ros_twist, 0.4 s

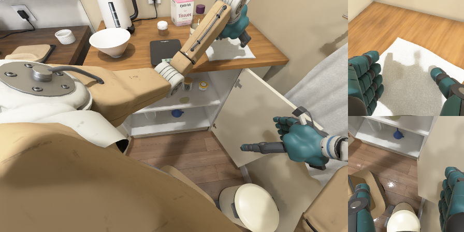R 476 -129 813, 27 45 -85, 89 -46 3, 156, tips 0 -96 181, 43 93 184, 14 93 184, -14 93 184, -43 93 184. L 828 227 964, 74 3 -68, -15 -97 -20, 110, tips 0 69 180, 43 -67 184, 14 -67 184, -14 -67 184, -43 -67 184. Camera 95 43 1286, 42 33 -84, 61 -79 0

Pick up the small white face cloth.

right_twist: {linear: {x: 0.000, y: 0.000, z: 0.000}, angular: {x: 0.00, y: 0.00, z: 0.00}}
right_gripper: {position: 0.156}
right_thumb: {thumb_x: 0.000, thumb_y: 0.000, thumb_z: 0.000}
right_index: {index_x: 0.000, index_y: 0.000, index_z: 0.000}
right_middle: {middle_x: 0.000, middle_y: 0.000, middle_z: 0.000}
right_ring: {ring_x: 0.000, ring_y: 0.000, ring_z: 0.000}
right_little: {little_x: 0.000, little_y: 0.000, little_z: 0.000}
left_twist: {linear: {x: -0.002, y: -0.001, z: -0.024}, angular: {x: 0.00, y: 0.00, z: 0.00}}
left_gripper: {position: 0.110}
left_thumb: {thumb_x: 0.000, thumb_y: 0.000, thumb_z: 0.000}
left_index: {index_x: 0.000, index_y: 0.000, index_z: 0.000}
left_middle: {middle_x: 0.000, middle_y: 0.000, middle_z: 0.000}
left_ring: {ring_x: 0.000, ring_y: 0.000, ring_z: 0.000}
left_little: {little_x: 0.000, little_y: 0.000, little_z: 0.000}
